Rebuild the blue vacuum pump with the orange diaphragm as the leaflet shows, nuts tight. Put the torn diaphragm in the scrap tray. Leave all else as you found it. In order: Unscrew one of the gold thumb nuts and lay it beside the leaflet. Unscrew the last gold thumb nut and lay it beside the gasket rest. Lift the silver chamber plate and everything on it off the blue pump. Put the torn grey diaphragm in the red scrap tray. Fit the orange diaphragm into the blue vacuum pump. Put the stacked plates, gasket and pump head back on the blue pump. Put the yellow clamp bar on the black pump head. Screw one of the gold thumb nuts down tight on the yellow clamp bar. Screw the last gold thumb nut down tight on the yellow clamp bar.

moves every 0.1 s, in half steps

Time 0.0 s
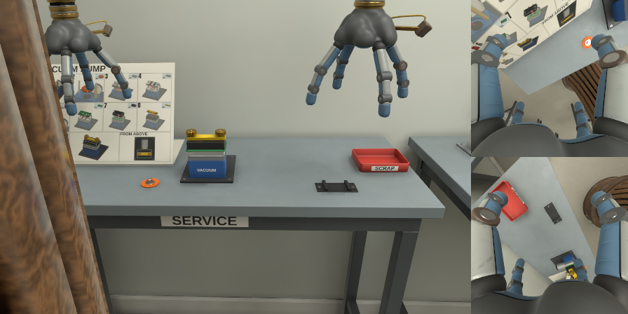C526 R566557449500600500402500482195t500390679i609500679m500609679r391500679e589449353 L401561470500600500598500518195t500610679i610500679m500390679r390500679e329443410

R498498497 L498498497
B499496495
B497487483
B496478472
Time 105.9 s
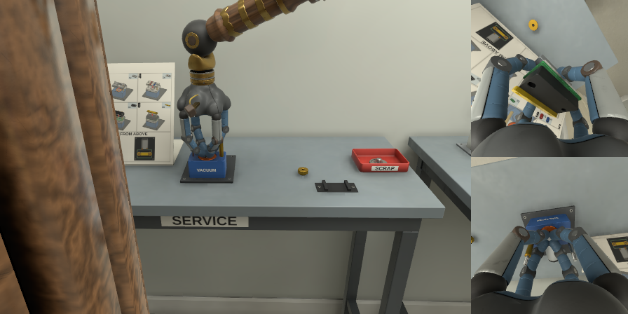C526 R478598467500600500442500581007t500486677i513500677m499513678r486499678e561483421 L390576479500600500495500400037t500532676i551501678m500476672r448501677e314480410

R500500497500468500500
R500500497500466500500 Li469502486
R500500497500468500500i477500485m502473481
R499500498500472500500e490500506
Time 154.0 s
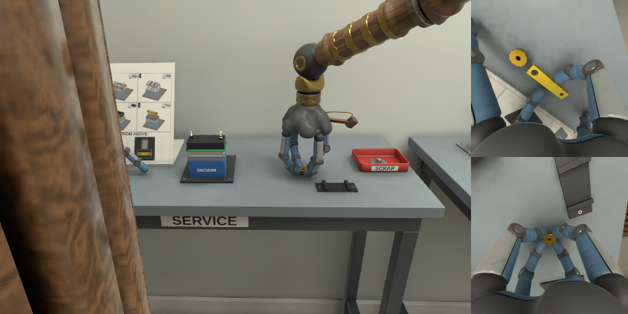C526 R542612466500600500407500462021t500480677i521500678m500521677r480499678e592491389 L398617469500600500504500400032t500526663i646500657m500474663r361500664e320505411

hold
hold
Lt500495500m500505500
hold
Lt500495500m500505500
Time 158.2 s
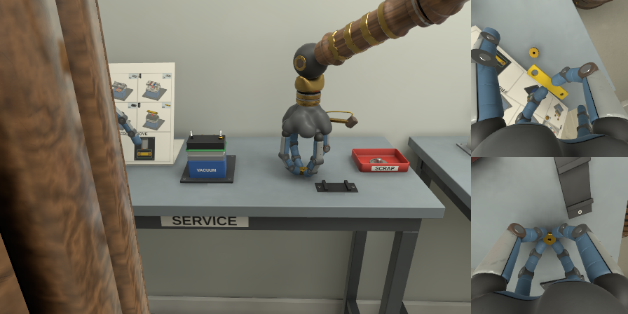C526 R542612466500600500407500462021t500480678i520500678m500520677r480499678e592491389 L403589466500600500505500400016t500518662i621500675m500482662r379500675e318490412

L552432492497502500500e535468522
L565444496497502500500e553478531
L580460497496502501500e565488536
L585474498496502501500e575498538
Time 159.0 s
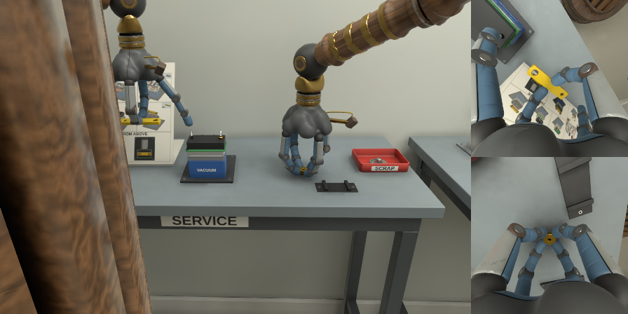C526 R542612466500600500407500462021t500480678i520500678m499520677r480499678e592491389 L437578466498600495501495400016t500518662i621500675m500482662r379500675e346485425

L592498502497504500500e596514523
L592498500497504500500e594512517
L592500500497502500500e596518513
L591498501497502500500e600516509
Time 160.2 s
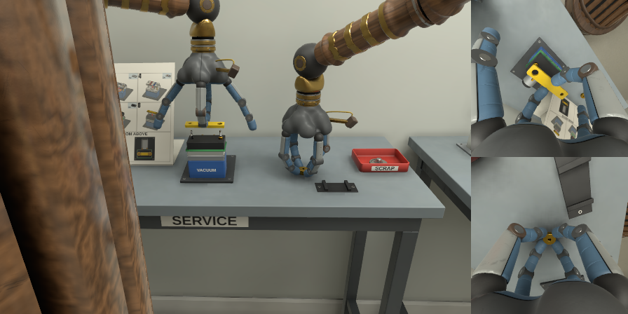C526 R542612466500600500407500462021t500480678i520500678m499520677r480499678e591491389 L477581467497599489497489401016t500518662i621500675m500482662r379500675e387492429

hold
hold
hold
L499502498
L499508498
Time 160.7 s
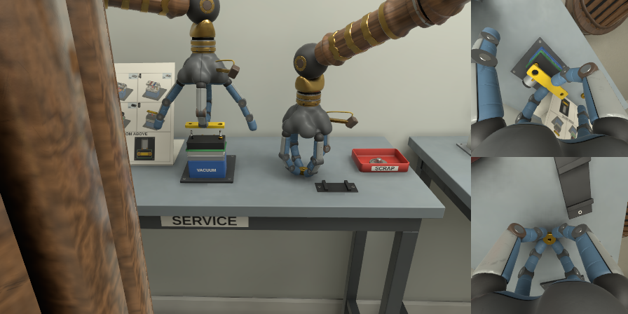C526 R542612466500600500407500462021t500480678i520500678m499520677r480499678e592491389 L478582467497599489497489401016t500518662i621500675m500482662r379500675e387492429

L497512497
L497512497
L497510497
L497510497
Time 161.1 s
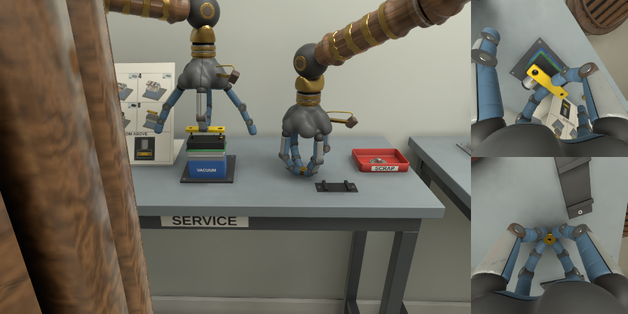C526 R542612466500600500407500462021t500480678i520500678m499520677r480499678e592491389 L477585467497599489497489401016t500518662i621500675m500482662r379500675e387494428

Rt500518489i474497484m501477486 L497510497
L497506497
L497502497
hold
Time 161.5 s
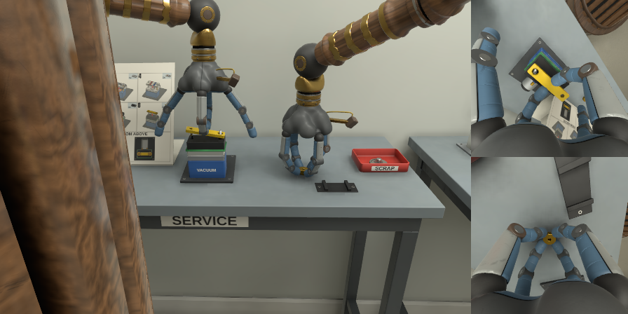C526 R542612466500600500407500462021t500480678i521499678m500520677r480499677e592491389 L478586467497599489497489401016t500518662i621500675m500482662r379500675e387495428

hold
hold
L496496498498500494500
L496494498495500488500e487506500
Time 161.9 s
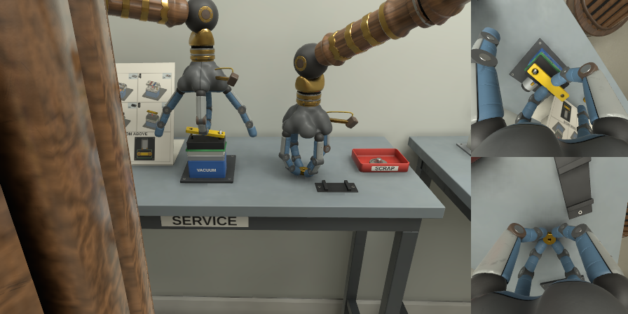C526 R542612466500600500407500462021t500480678i521499678m500520677r480499677e591491389 L477586467500599488496488401016t500518662i621500675m500482662r379500675e386495428

L494494500495500485500
L494494500496500483500
L494494500496500483500
L494494500494500484500
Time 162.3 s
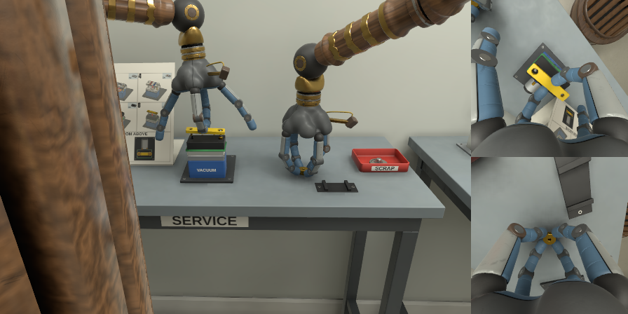C526 R542612466500600500407500462021t500480678i521499678m500520677r480499677e591491389 L477585468512598485495485401016t500518662i621500675m501482662r379500675e379497428

L496494498496500490500
hold
hold
hold
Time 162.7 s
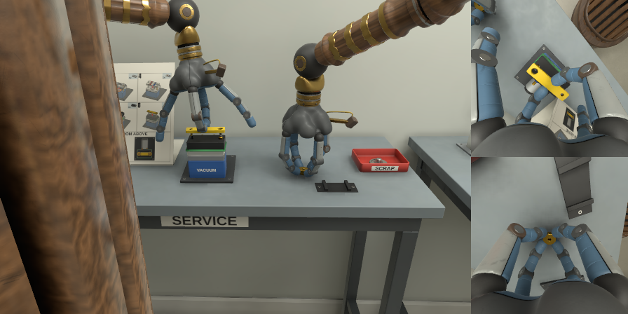C526 R542612466500600500407500462021t500480678i521499678m500520677r480499677e591491389 L477585468515598483494484401016t500518662i621500675m501482662r379500675e376499428

L497500497499502498500
Ri474498484m499477486 L497502497497504497500
L497504497496504498500
L497506497497504500500
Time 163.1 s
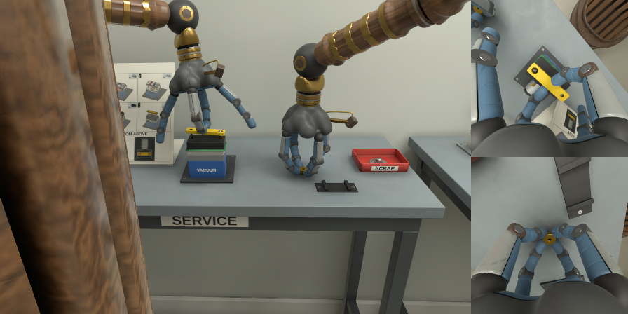C526 R542612466500600500407500462021t500480678i520499678m499520677r480499678e591491389 L477586468515597481492482402016t500518662i621500675m501482662r379500675e377500428

L497506497
L497506497
L499504498
hold
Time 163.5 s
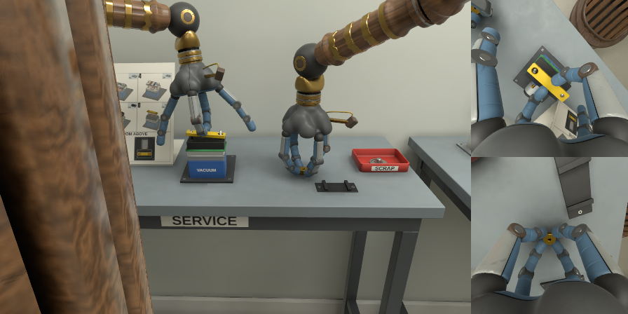C526 R542612466500600500407500462021t500480678i520499678m499520677r480499678e591491389 L477587468515597480491482402016t500518662i621500675m501482662r379500675e378501428

hold
hold
L496500498500500494500t500496497m498503498
L496502498501500492500
L496504498501500492500
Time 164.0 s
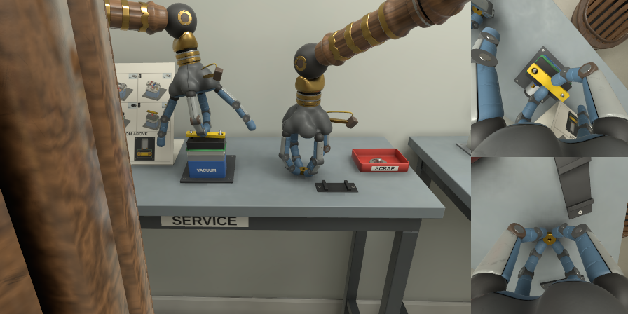C526 R542612466500600500407500462021t500480678i520499678m499520677r480499678e591491389 L477588468518596481491482402016t500518662i621500675m500482663r379500675e375502428

L497506497499500493500
L497508497
L496508498502500499500
hold
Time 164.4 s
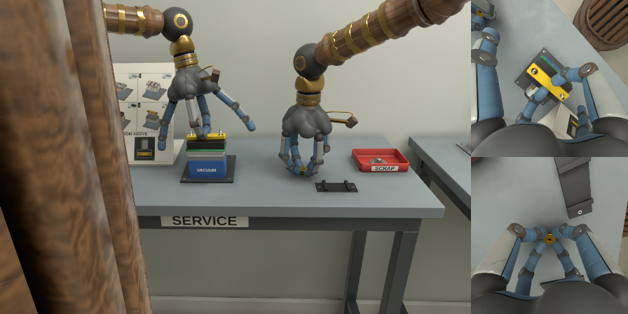C526 R542612466500600500407500462021t500480678i520499678m499520677r480499678e591491389 L477589467521596481490482402016t500518662i621500675m500482662r379500675e374504427

hold
hold
L497500497498502501500m500503499
hold
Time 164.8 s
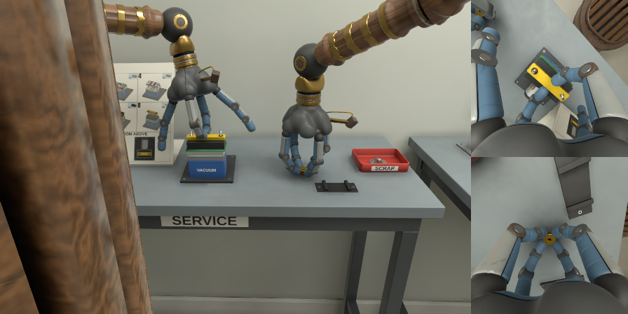C526 R542612466500600500407500462021t500480678i520499678m499520677r480499678e591491389 L477589467521596480489482402016t500518662i621500675m500482662r379500675e374504427

L499500496501504502500
L499500496501504502500
hold
L497500497
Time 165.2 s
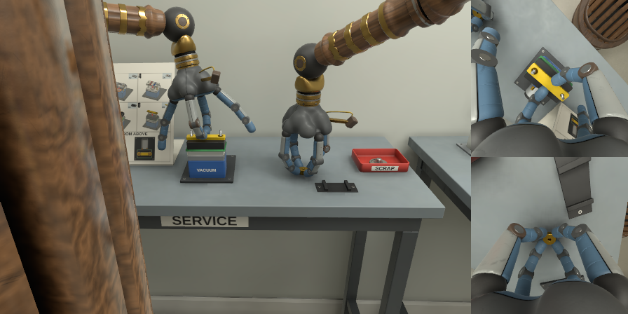C526 R542612466500600500407500462021t500480678i520499678m499520677r480499678e591491389 L477589467520596480488483402016t500518662i621500675m500482662r379500675e375504427

hold
hold
L497500497500498500500
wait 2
Lt500497498m500502499
R499496498 L497498497t500499499m500501500
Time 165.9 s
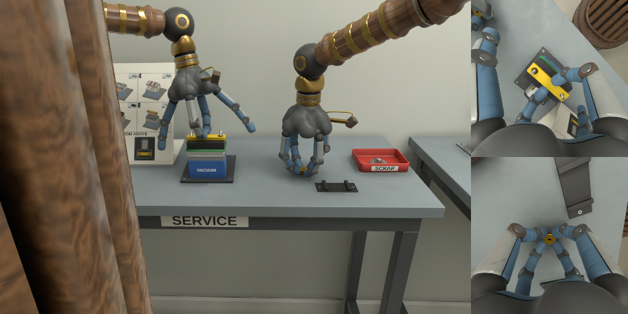C526 R542612466500600500407500462021t500480678i520499678m499520677r480499678e591491389 L477589467520596481489483402016t500518662i621500675m500482662r379500675e374504427

R497486497499498498500 Lt500501500m500499500
R497474497499494498500 Lt500502500m500498500
R496464498502486499500 Lt500502500m500497500
R496460498500476500500 L499496496t500503500m500497500
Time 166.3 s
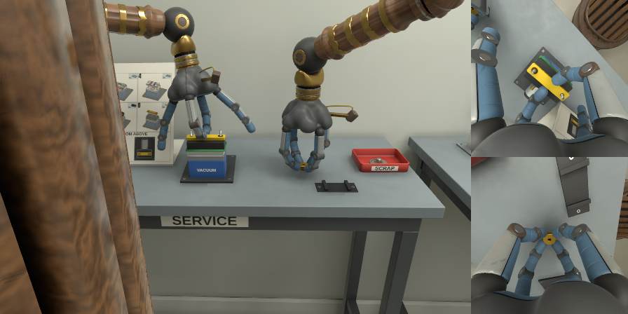C526 R542608466500600500410501457021t500480678i520499678m499520677r480499678e592488389 L477589467520596481489482402019t500520662i621500675m500481662r379500675e374504427

R495456497500468500500e498474504 L499486496t500506500i504500498m500493501r495500498e511490504
R493454498500466500500e497470505 L499474498t500507500i514500491m500492501r486500491e508482503
R487452498500464500500e497474505 L496456498503496503500i516500490r484500489e504472505
R482452497500464500500e494474508 L492444497504490507500i516500489r485500489
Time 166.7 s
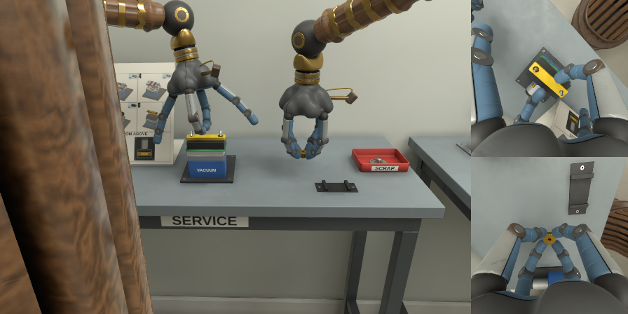C526 R540598466500600500424501435021t500480678i520499678m499520677r480499678e592481388 L477584467519596481490483402034t500527663i633500668m500474663r367500668e374500428

R477456498500464500500t499519489i474499484m500477486r526498484 L475452493505486509500i512500491r489500492
R475458498500464500500 L454470490507486508500r493500494
R469460498498464501500 L429484488507488508500i504500496r495500496
R465462499500464500500 L410492485504488507500e431480494
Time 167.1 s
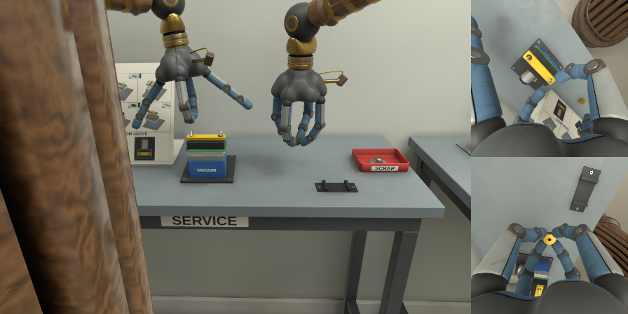C526 R535589466500600500444500417021t500480678i520500678m499520677r480499678e591475389 L468577466514598488501488401036t500528662i644500659m500472663r356500659e364493428

R461468497500464500500 L403496483504488507500
R459472498499464498500e481488527 L401496483505486509500
R459476498499464498500e480488528 L402496484505486509500i501500499
R456480498500464500500e483492523 L402498484504488510500
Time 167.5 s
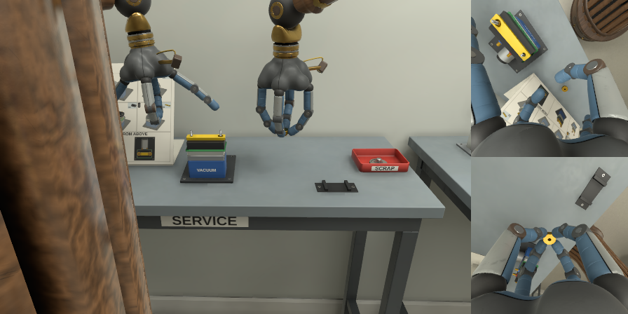C526 R527583467501600500470500405021t500480678i520500678m499520677r480499678e588472393 L446576463510599494512493401036t500528662i645500658m500472663r354500657e345488425

R453486498498464501500e483500523 L401498483502488509500
R453486498498464501500e478504530 L402494484505488509500
R451488498500464500500e480504528 L410496485505488509500
R451490498500464500500e476506531 L424498486505488509500
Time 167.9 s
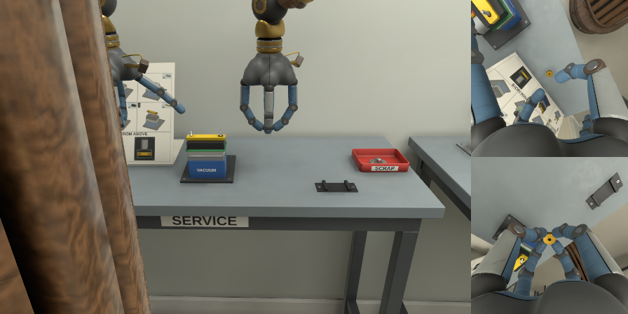C526 R516581467500600500497500400021t500480678i520500678m499520677r480499678e584471398 L425576460504600498522497402036t500528662i646500657m500472663r354500657e329483419

R453492498500464500500e478502527 L445498489504490507500
R453490498500464500500 L468498493501492504500
R453490498500464500500 L486498496500496503500
R452492499501464502500 L495498497
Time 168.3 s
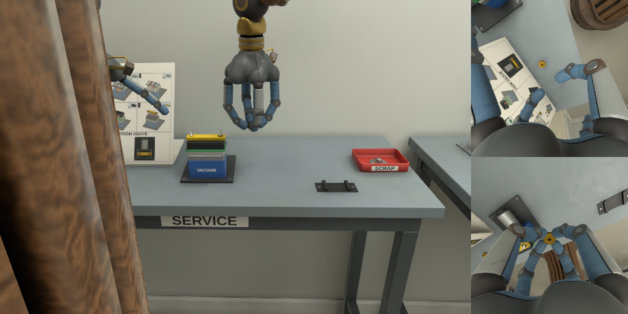C526 R507579467501600500522500402021t500480678i520500678m499520677r480499678e580471403 L417576459501600500528500404036t500528662i646500657m500472663r354500657e324481416

R452492499501464502500
R451490498500464500500e469500532
R452490497500464500500e467496532
R452490497500466500500
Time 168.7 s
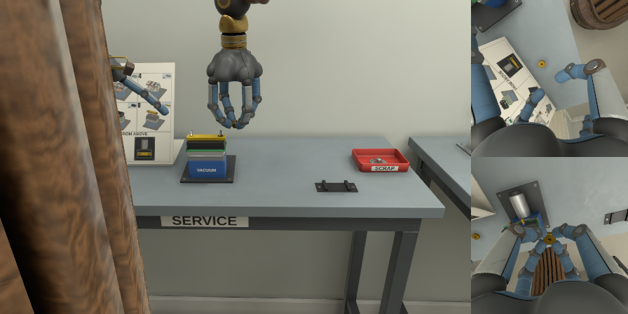C526 R496578467500600500551500414021t500480678i520500678m499520677r480499678e574470408 L417576459500600500528500404036t500528662i646500657m500472663r354500657e324481416

R456490498500468500500
R462492499500470500500
R473498497500478500500
R485502497500488500500
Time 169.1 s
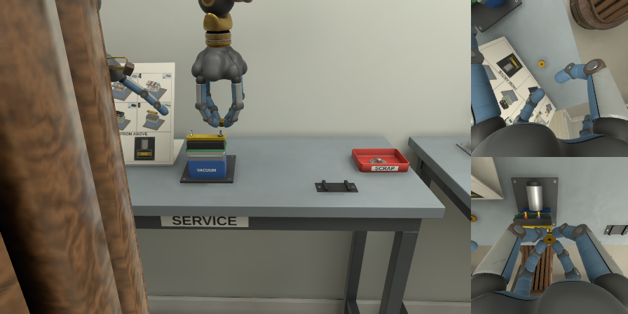C526 R488577467500600500567500426021t500480678i520500678m499520677r480499678e570471413 L417576459500600500528500404036t500528662i646500657m500472663r354500657e324481416

R493502498t499519489i474497484r526500485
hold
hold
hold
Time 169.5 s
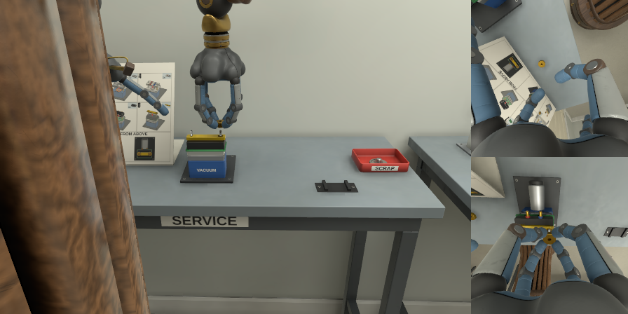C526 R487577467500600500570500428021t500480678i520499678m499520677r480499678e570472413 L417576459500600500528500404036t500528662i646500657m500472663r354500657e324481416

hold
Lt500503503i498500502m500497503r502500502
Lt500521513i490500508m500479513r510500508
Lt500549520i478500516m500456518r523500516
Lt500562514i470500518m500431513r530500518
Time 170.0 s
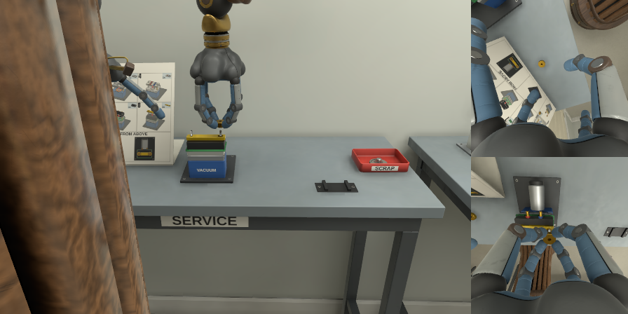C526 R487577467500600500570500428021t500480678i520499678m499520677r480499678e570472413 L417576459500600500528500404104t500564681i631500669m500441680r370500669e324481416

Lt500555502i474500514m500445504r526500513
Lt500534496m500462496
Lm500484496r506500502
hold
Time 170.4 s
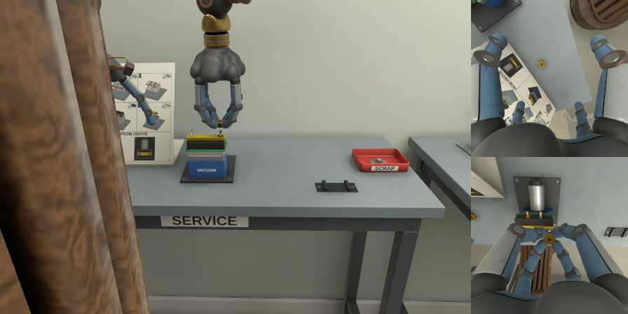C526 R487577467500600500570500428021t500480678i520499678m499520677r480499678e570472413 L417576459500600500528500404195t500608680i611500679m500392680r390500679e324481416

Rt499519489i474498484r526499484 Lt500502499
hold
R499500498 Lt500490500i494500500m500505500r506500500
R499506498 Lt500487500i488500500m500511500r511500500
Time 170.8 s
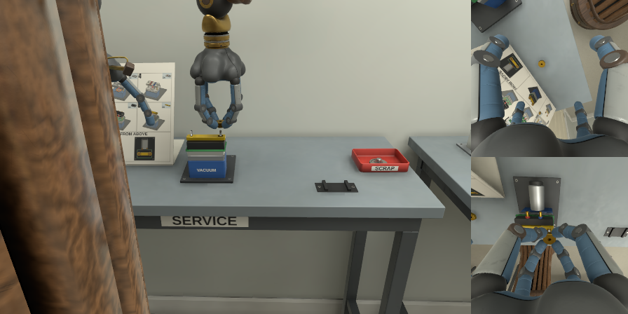C526 R487578467500600500570500428021t500480678i520499678m499520677r480499678e570472413 L417576459500600500528500404190t500604679i606500680m500394679r394500679e324481416

R497510497 Lt500489500m500511500r512500500
R497512497 Lt500493499i490500499m500511499r511500499
R497512497 Lt500495500i490500500m500511500r511500500
R497510497 Lt500496500i489500500m500511500r512500500
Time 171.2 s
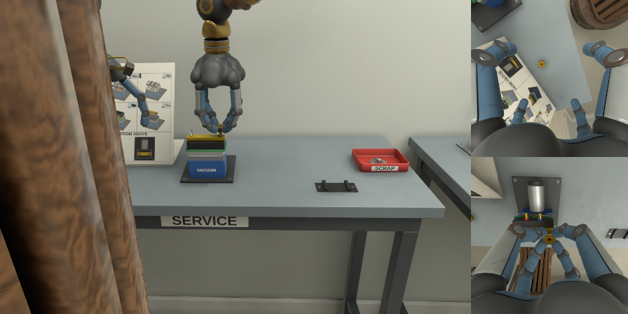C526 R487581467500600500570500428021t500480678i520499678m499520677r480499678e569474414 L417576459500600500528500404164t500593679i592500679m500410679r410500679e324481416

R497506497 Lt500494500i489500500m500512500r512500500
Re492498507 Lt500493500i489500500m500511500r512500500
Lt500492500i489500500m500511500r512500500
Lt500492500i489500500m500512500r512500500
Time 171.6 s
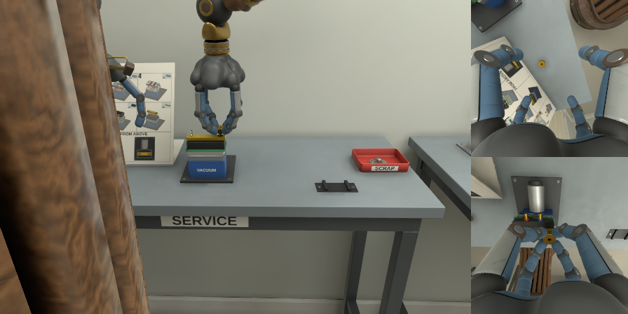C526 R487582467500600500570500428021t500480678i520499678m499520677r480499678e569473414 L417576459500600500528500404141t500584679i578500679m500423679r425500679e324481416

Lt500492500i489500500m500512500r512500500
L499498498t500491500i488500500m500512500r512500500
Lt500491500i488500500m500512500r512500500
Rt499519488m500478487r527499483 Lt500491500i488500500m500512500r512500500
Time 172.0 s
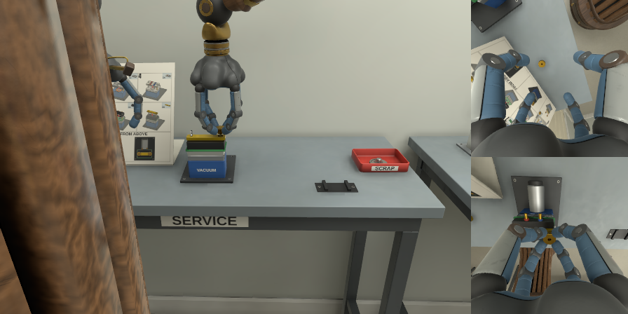C526 R487582467500600500570500428021t500480678i520499678m499520677r480499678e569474414 L417576459500600500528500404115t500573679i564500679m500438679r439500679e324481416

Lt500489500i488500500m500512500r512500500
Lt500488500i487500500m500512500r512500500
Lt500488500i487500500m500513500r512500500
Lt500488500i487500500m500513500r512500500
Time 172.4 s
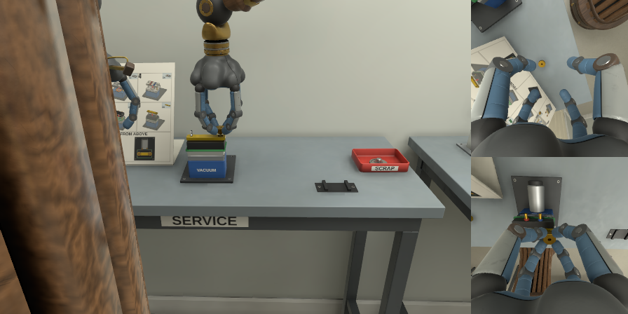C526 R487582467500600500570500428021t500480677i520500678m499521677r480499678e569474414 L417576459500600500528500404085t500558679i548500679m500453679r454500679e324481416

Lt500488500i487500500m500513500r512500500
Lt500488500i487500500m500513500r512500500
Lt500488500i494500500m500506500r506500500
Lt500488500i493500500m500505500r505500500
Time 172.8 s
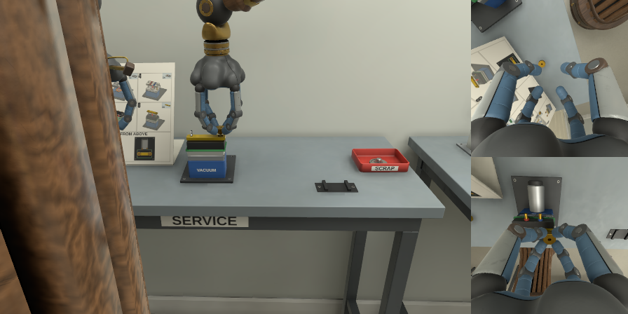C526 R487582467500600500570500428021t500480677i520500678m499521677r480499678e569474414 L417576459500600500528500404057t500542679i536500679m500466679r466500679e324481416

Lt500488500
Lt500496498i490500497m500509497r510500497
Lt500498500i499500500m500501500r501500500
R499498498 Lt500498500i501500500m500499500
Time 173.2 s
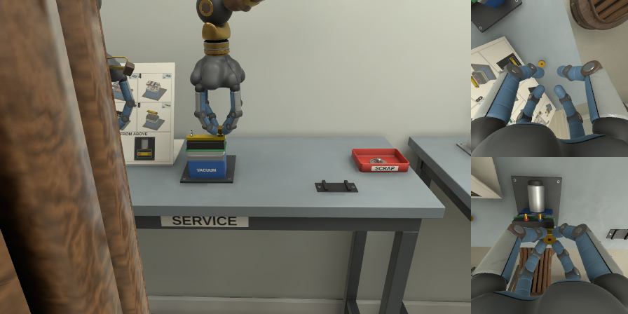C526 R487582467500600500570500428021t500480677i520500678m499521677r480499678e569474414 L417576459500600500528500404044t500535678i530500679m500471678r471500678e324481416

R499502498
R499504498
R497506497
R497504497502520499500
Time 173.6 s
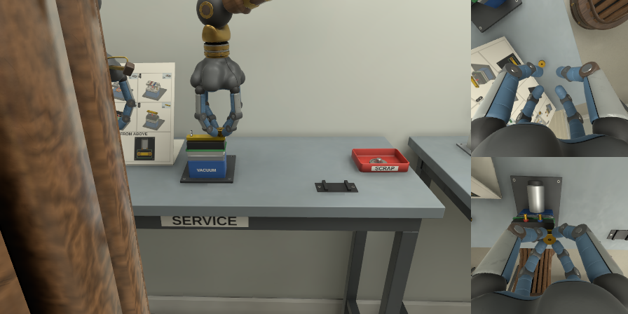C526 R487583467500600500570500428021t500480677i520500678m499521677r480499678e569474414 L417576459500600500528500404044t500532679i531500679m500468679r468500679e324481416

R499500498502558499500
R499500498500584500500e495506504
R499500498501594502500
R499500498500594500500e495504504
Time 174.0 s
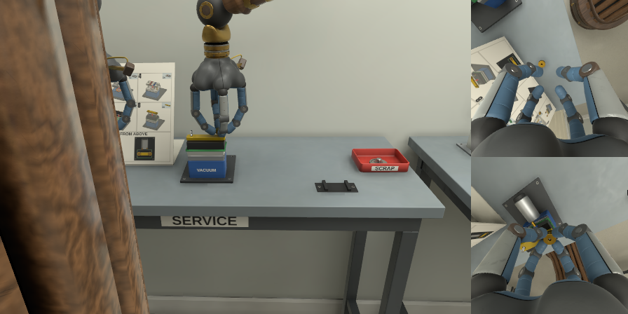C526 R487583467500600500513500401021t500480677i521499678m500521677r480500678e569475414 L417576459500600500528500404044t500532679i531500679m500468679r468500679e324482416

R499500498500594500500
R499500498502594499500
R499500498502594499500e498508504
R499500498500594500500e492500507
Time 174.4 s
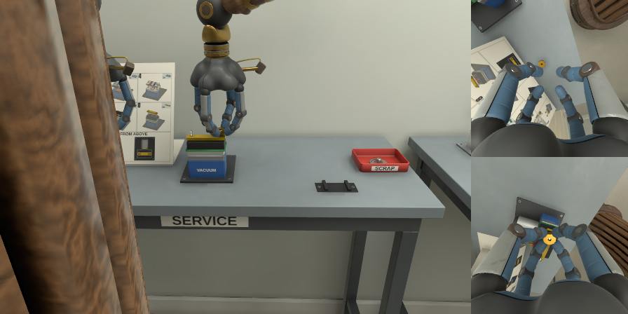C526 R487583467500600500444500417021t500480677i521499678m500521677r480500678e569476414 L417576459500600500528500404044t500532679i531500679m500468679r468500679e324481416

R499500498500592500500
R499500498500592500500
R499500498500594500500e494506505
R497500497502594499500
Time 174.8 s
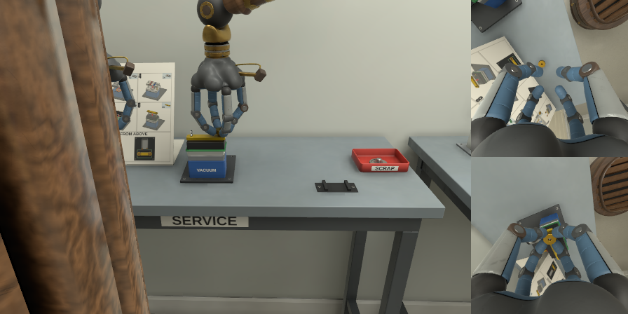C526 R487583467500600500404500474021t500480677i521499678m500521677r480500678e569476414 L417576459500600500528500404044t500532679i531500679m500468679r468500679e324481416

R497500497502592499500
R499500498500592500500t499519489i474499484r527498483e500510503
R499500498500592500500e494504505
R497500497500592500500
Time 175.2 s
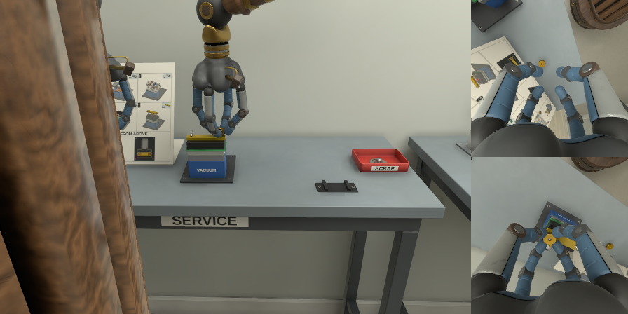C526 R487583467501600500410501543021t500480677i521499678m500521677r480499678e569476414 L417576459500600500528500404044t500532679i531500679m500468679r468500679e324481416

R497500497501592502500e495510504
R499500498500592500500
R499500498500592500500e492504507
R499500498502594499500
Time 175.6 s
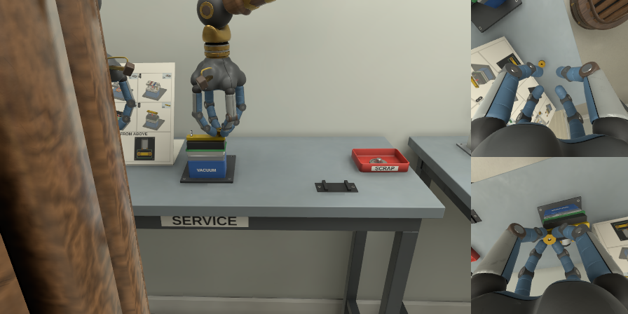C526 R487583467500600500459500591021t500480678i521499678m500521677r480499678e569477414 L417576459500600500528500404044t500532679i531500679m500468679r468500679e324481416

R497500497502594499500
R499500498501592502500e495506504
R499500498501592502500
R499500498500592500500
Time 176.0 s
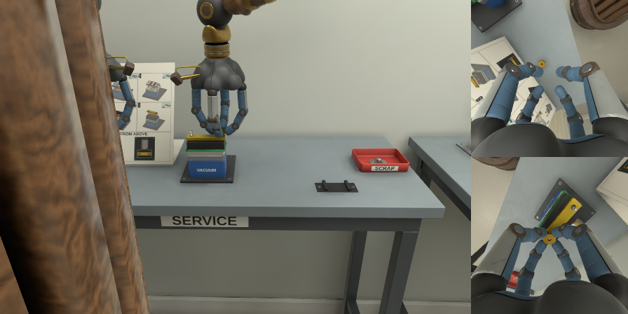C526 R487583467500600500529500596021t500480678i521499678m500521677r480499678e570477414 L417576459500600500528500404044t500532679i531500679m500468679r468500679e324481416

R499500498500592500500e494508505
R499500498502594499500
R499500498502594499500
R499500498501592502500e495506504
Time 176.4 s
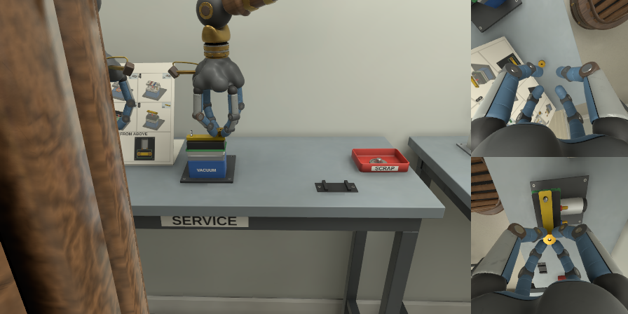C526 R487583467500600500584500554021t500480677i520500678m500521677r480499678e570479413 L417576459500600500528500404044t500532679i531500679m500468679r468500679e324481416

R499500498501592502500t499518489i475500485m499479487r525498484
R499500498500592500500t500509496i488500494m500489495r513499494
R499500498500592500500t500499500i500499500m501500500r501500500e494508505
R499500498502578499500i501500500m500501500r499500500
